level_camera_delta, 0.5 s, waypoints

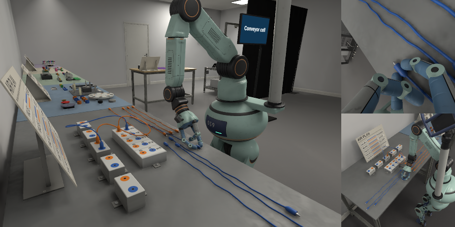R 117 375 770, 40 75 -53, -46 66 59, 24, tips 0 29 103, 15 5 145, -14 5 145. Base. Camera 390, 0 30 95, 100 -1 0

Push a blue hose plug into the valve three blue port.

R500503500500500500516t500500500i502518505m496518505 B500500500
